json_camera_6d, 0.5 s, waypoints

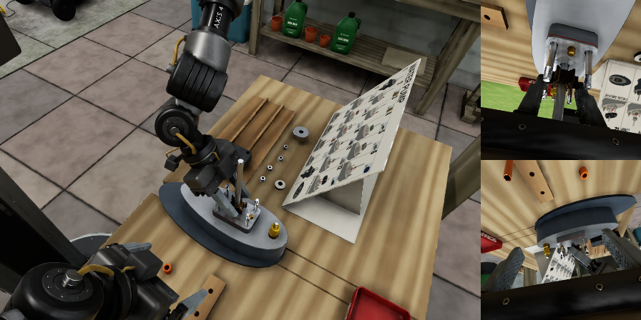R -109 175 466, 31 15 94, -80 -49 34, 110. L -6 87 622, 50 75 44, 50 -66 56, 42. Base. Camera 1468, 5 -63 -77
{"right": {"position": [-0.109, 0.175, 0.466], "rotation": [-0.514, 0.857, 0.029, -0.800, -0.492, 0.345], "gripper": 0.110}, "left": {"position": [-0.006, 0.087, 0.622], "rotation": [-0.709, 0.067, 0.702, 0.495, -0.661, 0.563], "gripper": 0.042}, "base": [0.000, 0.000, 0.000]}

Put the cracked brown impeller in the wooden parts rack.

{"right": {"position": [-0.110, 0.175, 0.465], "rotation": [-0.514, 0.857, 0.029, -0.800, -0.491, 0.345], "gripper": 0.110}, "left": {"position": [0.005, -0.024, 0.499], "rotation": [-0.587, -0.053, 0.808, 0.703, -0.528, 0.476], "gripper": 0.032}, "base": [0.000, 0.000, 0.000]}
